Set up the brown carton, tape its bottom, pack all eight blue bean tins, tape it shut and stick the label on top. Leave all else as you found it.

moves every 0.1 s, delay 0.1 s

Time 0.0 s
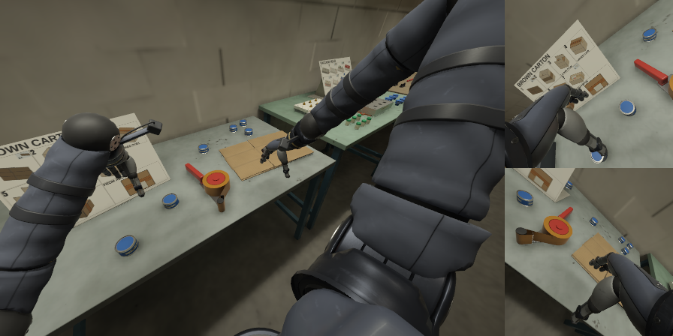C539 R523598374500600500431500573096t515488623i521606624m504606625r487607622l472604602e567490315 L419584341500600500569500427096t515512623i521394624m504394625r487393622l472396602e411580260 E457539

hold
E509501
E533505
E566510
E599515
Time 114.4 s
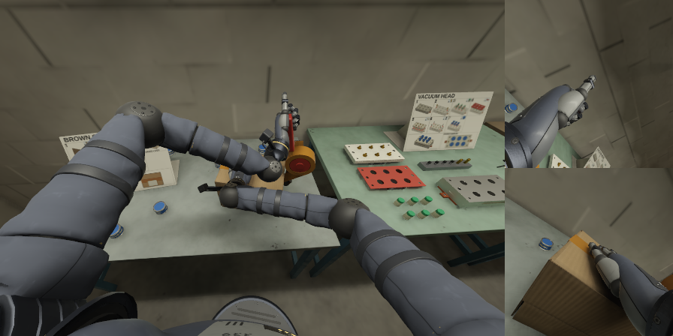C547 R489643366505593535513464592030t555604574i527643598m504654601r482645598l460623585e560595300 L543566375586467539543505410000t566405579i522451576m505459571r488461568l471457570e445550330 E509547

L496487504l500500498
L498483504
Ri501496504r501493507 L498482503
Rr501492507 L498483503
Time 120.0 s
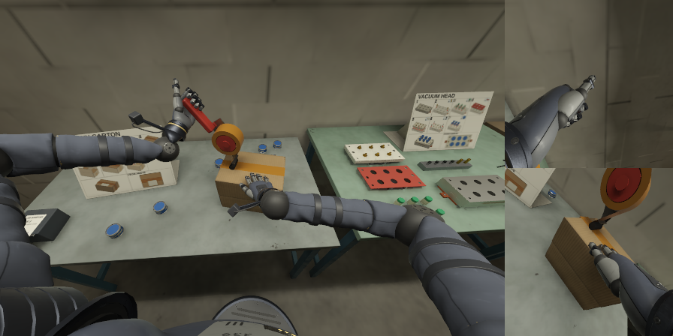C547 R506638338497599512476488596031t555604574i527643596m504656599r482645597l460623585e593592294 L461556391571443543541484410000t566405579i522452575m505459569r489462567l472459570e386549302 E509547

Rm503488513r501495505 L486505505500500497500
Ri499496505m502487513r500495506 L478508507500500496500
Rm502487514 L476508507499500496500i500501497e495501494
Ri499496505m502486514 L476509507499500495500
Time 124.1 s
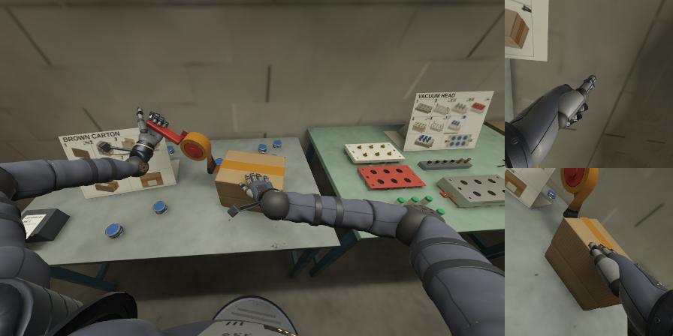C547 R506637338497599512477487596032t555604574i527646594m505654601r482645597l460623585e593592294 L413577399549426546533467412000t567405580i522453574m505459569r488462567l472459569e381560295 E509547

R502503501m503478519r500499501 L473472507498500497500e492489490
R502497505 L482475505498499497500e493491491
R503490507m501480517r501500500 L492479503499499496500e495493493
R503480507m500484513r500501499 L498481502499500495500
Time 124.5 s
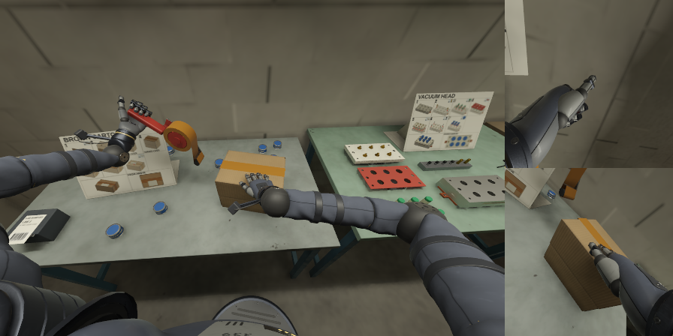C547 R506635339498599510476489597028t555604574i527646595m507647609r482644598l460623585e593588295 L401565402547425547533465412000t567405580i522453574m505459569r488462567l472459569e377555290 E509547

R504469503m499486510 L500480501498500495500
R509460496495500499500m498494504 L499478499498500495500
R518456487493500498500m498512491e513473504 L499479498499500494500
R524457481491500498500m498517487e518471501 L499480499499500494500
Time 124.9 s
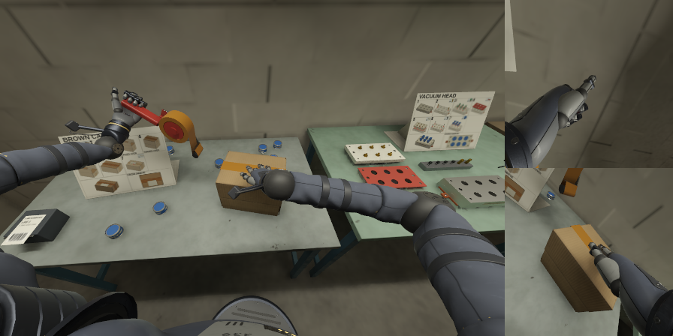C547 R508623339499600505476495597020t555604574i527646595m507631620r482645597l460623585e595583297 L400558402543424548531463413000t567405580i522453574m505459569r488462567l472459569e376554286 E509547

R528458480490500498500m498515488 L500481500498500495500
R527464482491500498500m499509491 L500484500498500496500
R521471485493500498500m500506493 L500487500499500496500
R513482490495500498500 L499491499
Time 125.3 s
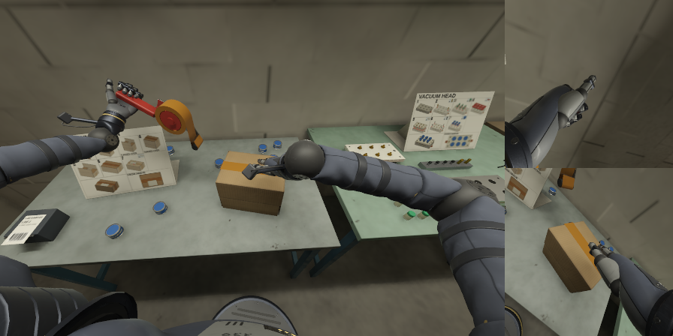C547 R519606331501600493476507597029t555604574i527646595m504650606r482645597l460623585e603572296 L400550402539422549529460413000t567405580i522453574m505459569r488462567l472459569e375552285 E509547

R506492495m500502498
hold
hold
hold
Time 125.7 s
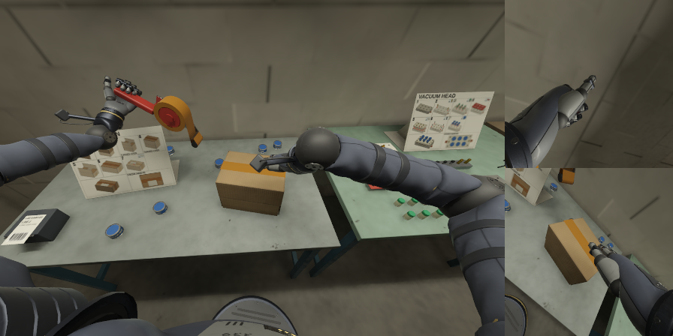C547 R522601329503599488476512596031t555604574i527646595m504654602r482645597l460623585e605569296 L400548402538422549529460413000t567405580i522453574m505459569r488462567l472459569e374552284 E509547

hold
hold
L501498498
L501497497
hold
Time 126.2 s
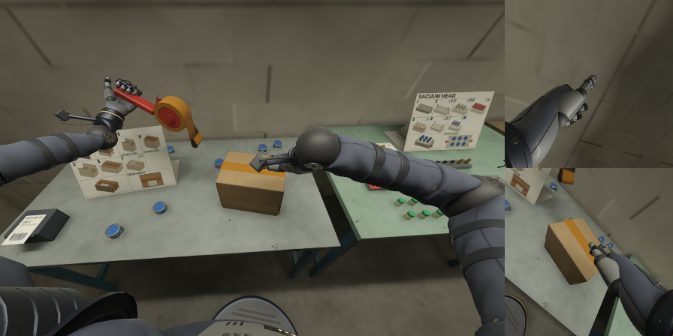C547 R522601329503599488476512596031t555604574i527646595m504653602r482645597l460623585e605569296 L400549401538422549529460413000t567405580i522453574m505459569r488462567l472459569e374552284 E509547

hold
hold
hold
Rt507496501i499499501
Rt527473512i498496504m500496503r501498501
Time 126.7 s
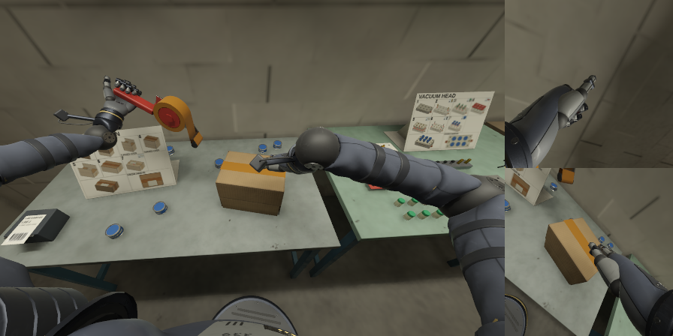C547 R522601329503599488476512596031t556604574i527646595m504653602r482645597l460623585e605569296 L400548401538422549529460413000t567405580i522453574m505459569r488462567l472460569e374552283 E509547

Rt528440529i496489509m500489506r502496503l502501499
Rt502410539i495487510m500483505r504490506l505501499
Rt456398528i496490507m500485502r504490505l508502498
Rt433417506i498495503r503494502
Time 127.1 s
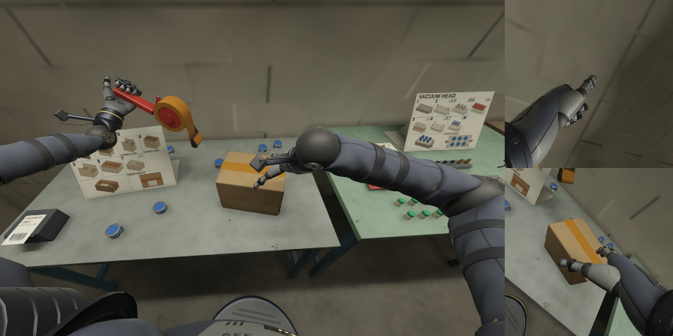C547 R522601329503599488476512596089t578532610i522633605m504638609r485637603l464624585e605569296 L400548401538422549529460413000t567405580i522453574m505459569r488462567l472460569e374552283 E509547

Rt448453493m500495499r502496501l504501499
Rt473478489
Rt492491493
R500499500501500500500t497499498i500496503m500496503r500495504l502497503 L502498499
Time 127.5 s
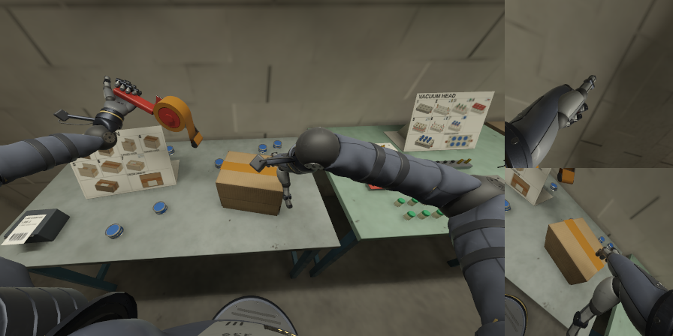C547 R522601329503599488476512596096t517466609i521630607m504631608r488632604l469625583e605569296 L400548401538422549529460413000t567405580i522453574m505459569r488462567l472460569e374552283 E509547

R500496504507501501500t499503503i500495505m500495505r500494505l502496505 L509498499499500499500
R499492508514503502500i500495504 L519498499498500500500
R499490509517504502500t500503503i500497503m500496503r500497502 L532497498498500502500
R499490509517504502500t500502501i500497501m500498500l500499501 L541496497498499504500
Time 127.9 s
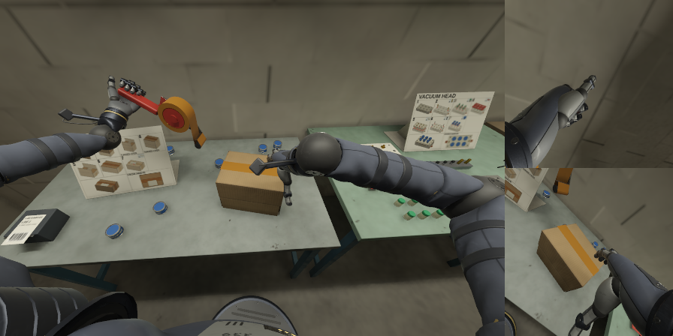C547 R522599332501600502479499598096t515468611i521625611m504626612r488626609l471621588e605569295 L405548401540423550529459413000t567405580i522453574m505459569r488462567l472460569e374552284 E509547

R499490510517504502500t500499500i500499501m500499501l500499501 L546496497497499504500e506494510
R499490510517504502500t500501500i500498501m500499500 L547496498497500504500e507492512
R498491509517504503500t500507504i500496503m500497502 L548495498497500505500e509494515
R498491510518504503500t500501501i500501500m499500500 L547496497497499505500e511493517
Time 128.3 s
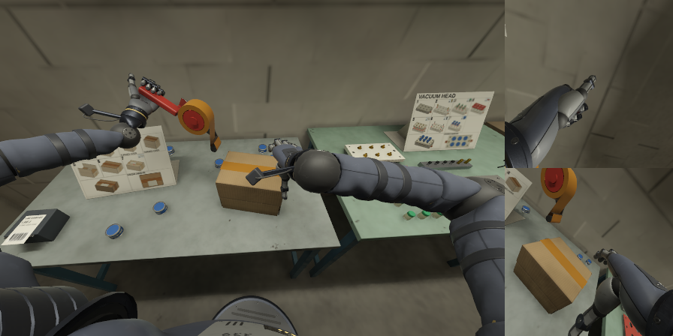C547 R521594337499596527485473595096t515469611i521623613m505624613r488625609l471620589e605570295 L425547400546428552534460415000t567405580i522453574m505459569r488462567l472460569e377550288 E509547

R498491510518504502500t500503502i500499500m500499500 L547496497497499505500
R499491510517504502500t500496498i500502498m500502499 L547496497497500505500
R498491510517504502500i500501499m500501500e497505502 L547496497497500505500
R498491510517504502500e495504503 L547496497497499505500e518489522
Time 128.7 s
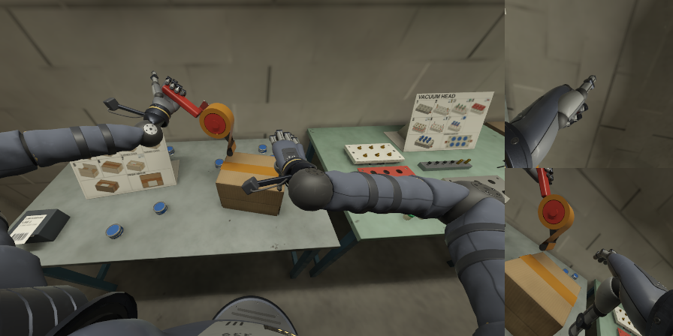C547 R520591343498586551492449586096t515471613i521622613m504624613r488625609l471620589e604573295 L445547399552435555539461417000t566405580i522453574m505459569r488462567l472460569e382548295 E509547

R498491510518505502500e494505503 L548496498497499505500e522487523
R498492511518505502500 L548496498497500505500e524486523
R498492511517504502500 L547496497496500505500
R498492511517504502500 L547496497496499505500
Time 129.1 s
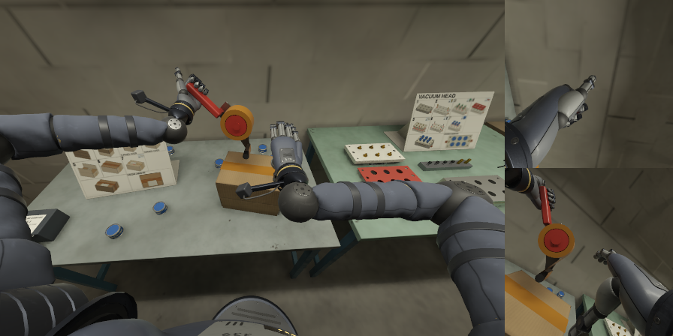C547 R519586348500570571499429570096t515469612i521624612m504624613r488625609l471620589e601574296 L466546398558442558543462418000t566405579i522453574m505459569r488462567l472460569e390543305 E509547

R498492511518504503500 L547495497497499504500
R498492511518504503500 L547496498497499505500
R498492511517504502500e490504504 L546496498497500505500
R498492511517504502500e489502505 L545496497497500505500
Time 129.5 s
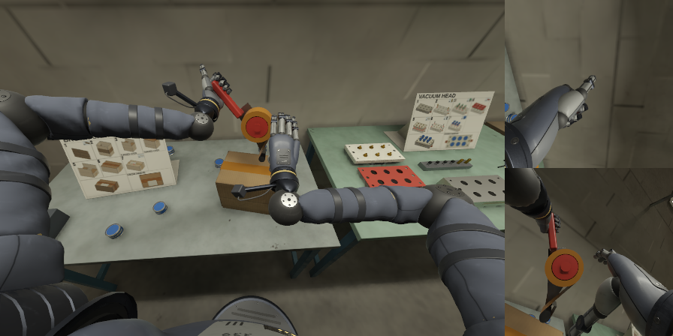C547 R518582354503549587506413549096t515469612i521624612m504624613r488625609l471620589e598578297 L486545398562450560548463420000t566405579i522453573m505459569r488462567l472460569e403538314 E509547

R498492511517504502500e489504504 L537497497497499504500
R497493511516504502500e488505504 L527497498498499502500
R498495507511502501500 L515497499498500501500
hold
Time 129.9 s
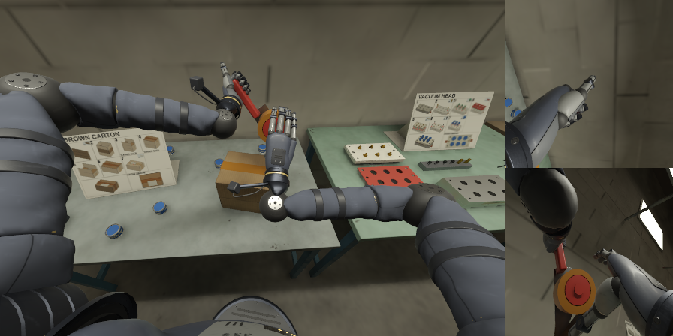C547 R518578359507527596510404527096t515469612i521624612m504624613r488625609l471620589e592580299 L501545397565455562551465421000t566405579i522453573m505459569r488462567l472460569e415535320 E509547

R499499499501500500500
hold
hold
hold
R502504509500501499500
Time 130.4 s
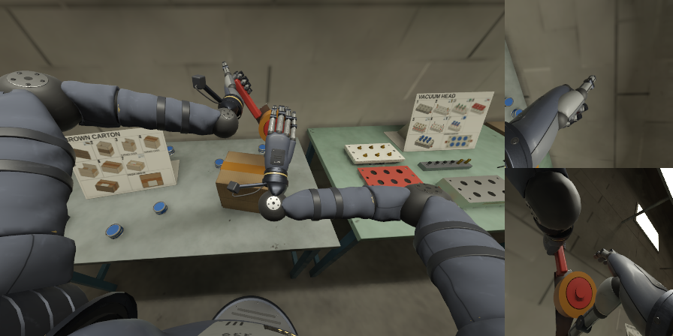C547 R518578360507525596510404525096t515469612i521624612m504624613r488625609l471620589e592580299 L501545397565456562551464422000t566405579i522453573m505459569r488462567l472460569e416534320 E509547

R503508518500502498500 L500499499
R503509524
R503508526e497499502
R503507526e495498503
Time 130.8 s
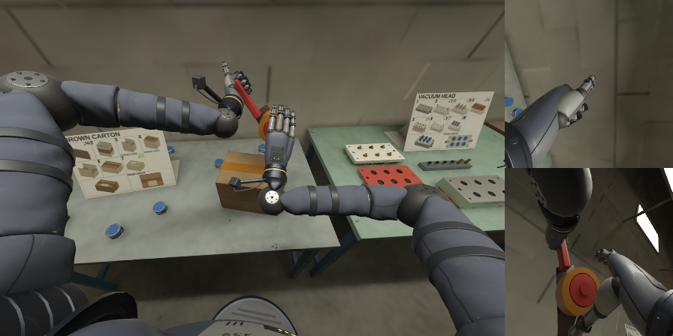C547 R519580366509525596509404525096t515469612i521624612m504624613r488625609l471620589e591581299 L501545397565456562551464422000t566405579i522453573m505459569r488462567l472460569e416534320 E509547

R502506523501500500500e495498503
R501503513
hold
R500499499
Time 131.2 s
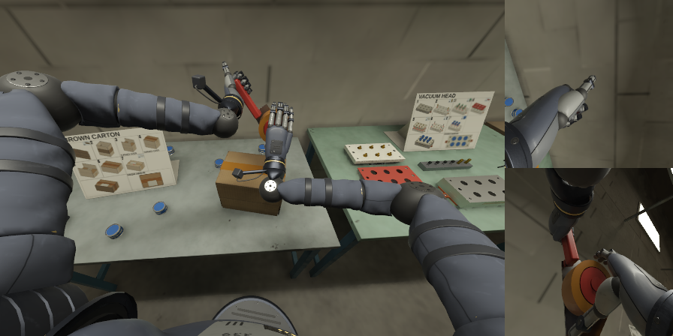C547 R520583376509525596509403524096t515469612i521624612m504624613r488625609l471620589e589580300 L501545397565456562551464422000t566405579i522453573m505459569r488462567l472460569e416534320 E509547

Rt500505503i500497503m500496503r500496503l501497503
Rt500510507i500489508m500488509r500489509l501490509
Rt500512507i500488508m500488508r500489508
Ri500487508m500487508r500488508l501490508
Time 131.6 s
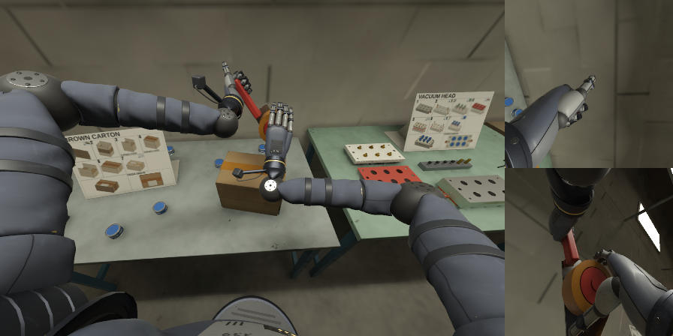C547 R520583376509525596509403524096t515473615i521620615m504620617r488621613l471617592e589580301 L501545397565456562551464422000t566405579i522453573m505459569r488462567l472460569e416534320 E509547

Rt500499500i500489506m500487504r500487505l501489507
Rt500491494i500501500m500488503r500487503l500490506 Li500501496
Ri500503498m500489501r500489501l500491505
Rt500496497i500500499m500499501r500496500l500497502
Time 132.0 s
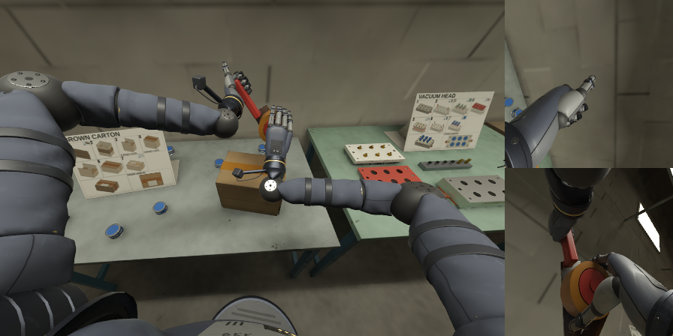C547 R520583376509524597509403524096t515476617i521610622m504604625r488604621l472603603e589580301 L501545397565456562551465421000t566405579i522453573m505459569r488462567l472459569e416534320 E509547

Rt500517507i500488504m500495501
Rt501532511i499479507m500491501
Rt502542510i499475506m500486501r500496501
Rt501534506i499477504m500484500r500493501
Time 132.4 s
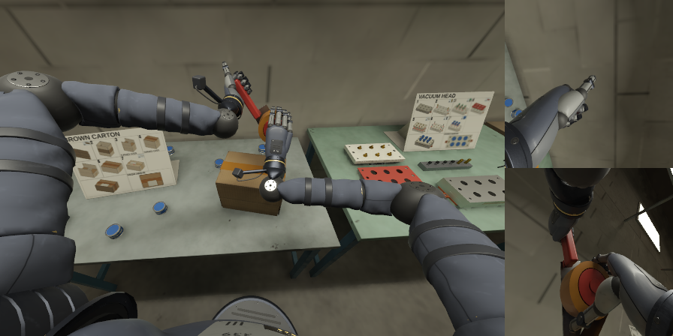C547 R520583376509525597509403524096t515481619i521606623m504603625r488601621l472600605e589580301 L501545397565456562551465421000t566405579i522454573m505459569r488462567l472459569e416534320 E509547

Rr500492501
Rt502530504m500483500
Rt501529503
R500499500500501501500 L500500499499500499500
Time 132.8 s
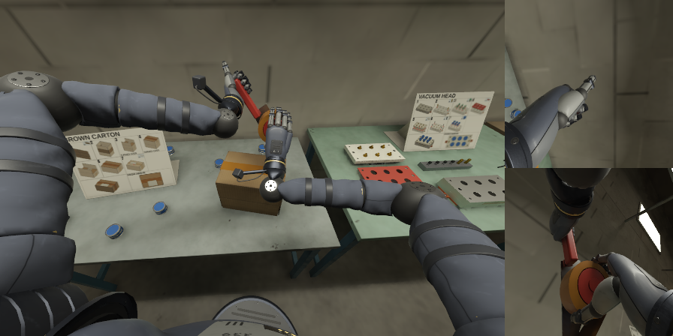C547 R520583376509525596508403524096t516488622i522605623m504603625r488600621l472600605e590580300 L501545397565456561551466421000t566405579i522454573m505459569r488462567l472459569e416534320 E509547

Li500499506m500497508r500497508l500499504
Li500486521m500480531r500483525l498485517
Rt500528503m500481501r501491501 Li501472528m500465538r499465536l497476520
Rt497528503i498476505 Li501466524m500465529l496475516
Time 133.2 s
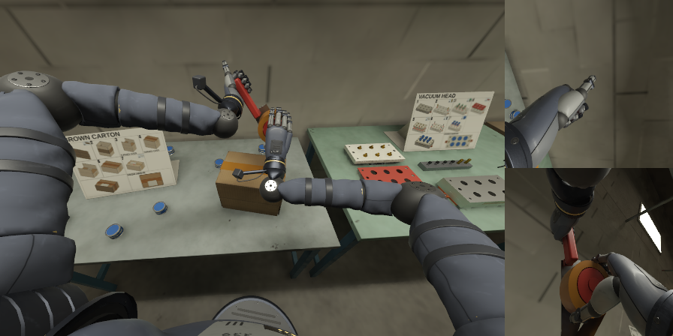C547 R520583376509525596508403525096t518487622i522606623m504604625r487600621l472600605e589580300 L501544397566456561551466421000t566405579i522452581m505456581r488459577l472457575e416534320 E509547

Rt494528503r501493501 Li501477511m500477512l498484507
Rt493528503 L499500499i501490503m500487504r499488504l499493502
Lm500493502
Rt492527503r502493501 L499500499
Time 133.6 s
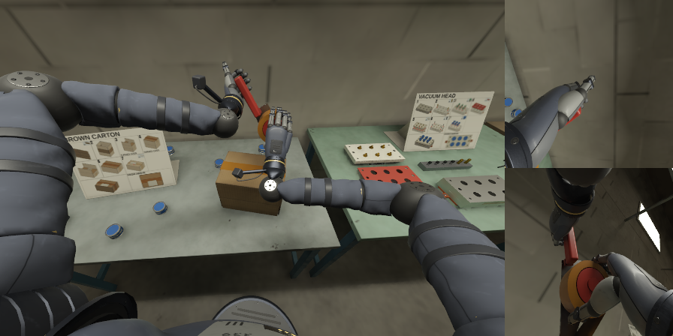C547 R520583376510525596509403524096t519486622i521607623m503604625r487600621l472600605e589580301 L501545397565456562551465421000t565404579i523419605m505420610r487426605l468432591e416534320 E509547

L493505498
Rt492526502m502481500r502492501 L485510497
L478512496
Rt492525502i498474505r502490502 L475511496
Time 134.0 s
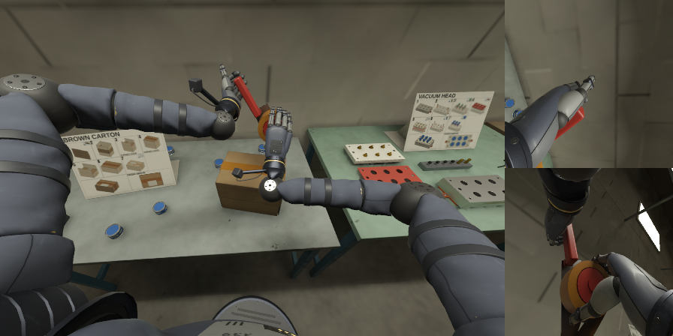C547 R520583376510525596509403524096t517486622i522607623m504604625r487600621l472600605e589580301 L498547396565456562551465422000t565404579i523419605m505416611r487422606l468431591e413535319 E509547

L469509495
L464507493e472501483
L458505492e467503478
L455504492e464506474
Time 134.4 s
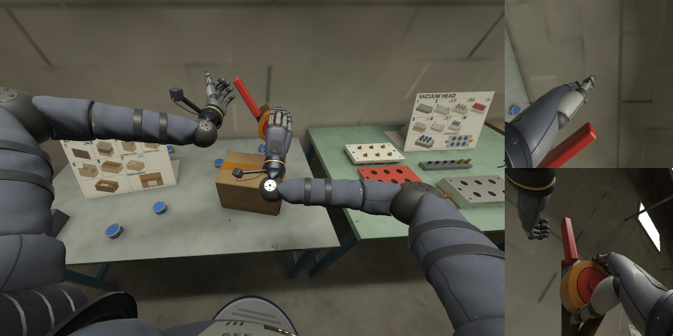C547 R520583376509525596509403524096t515486622i522607623m504604625r488601622l472600605e589580300 L485551394565456562551465422000t565404579i523419605m505416611r487422606l468431591e403538314 E509547

L462503493
R500499499 L473501495
Rt495525503m501479501 L486501497
hold
